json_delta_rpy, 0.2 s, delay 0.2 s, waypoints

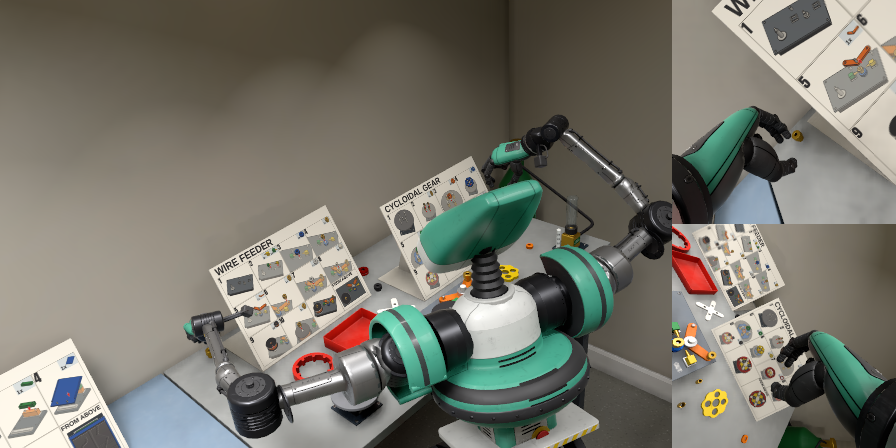R 486 -318 337, 32 -7 -95, 65 74 16, 32, tips 15 23 124, 24 70 125, 6 70 125, -10 40 66, -22 39 60. L 569 518 85, 22 0 -98, -98 -3 -22, 31, tips 15 -23 124, 23 -69 125, 6 -70 125, -10 -40 66, -21 -39 60. Base. Camera -912 659 1169, 83 -29 -48, -39 -91 -12

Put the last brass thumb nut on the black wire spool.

{"right": {"position": {"x": -0.3, "y": 0.4, "z": -0.3}, "rotation": {"roll": -0.1, "pitch": 0.2, "yaw": -0.2}, "grip": 0.34, "thumb": {"thumb_x": -0.1, "thumb_y": -0.8, "thumb_z": -0.1}, "index": {"index_x": 0.0, "index_y": -0.1, "index_z": 0.0}, "middle": {"middle_x": 0.0, "middle_y": -0.1, "middle_z": 0.0}, "ring": {"ring_x": -0.3, "ring_y": -0.7, "ring_z": -1.5}, "little": {"little_x": 0.1, "little_y": -0.6, "little_z": 0.2}}, "left": {"position": {"x": 42.2, "y": 12.2, "z": -14.8}, "rotation": {"roll": 0.1, "pitch": 0.6, "yaw": 1.8}, "grip": 0.32, "thumb": {"thumb_x": -0.1, "thumb_y": 0.0, "thumb_z": -0.1}, "index": {"index_x": 0.1, "index_y": 0.3, "index_z": -0.2}, "middle": {"middle_x": 0.1, "middle_y": 0.5, "middle_z": -0.1}, "ring": {"ring_x": 0.3, "ring_y": 0.0, "ring_z": 0.0}, "little": {"little_x": 0.5, "little_y": 0.0, "little_z": 0.0}}, "base": {"forward": 0.0, "left": 0.5, "turn_left": 0.0}}
